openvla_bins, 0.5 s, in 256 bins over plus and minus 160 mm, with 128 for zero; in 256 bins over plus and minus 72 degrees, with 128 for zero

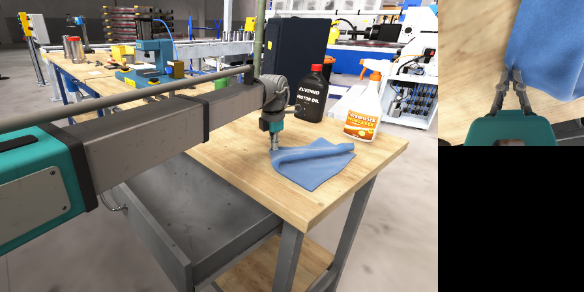R 177 1 806, 14 86 49, 30 44 -85, 4. Camera 1277, 2 -89 -45

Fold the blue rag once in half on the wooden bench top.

130 124 122 156 123 138 0
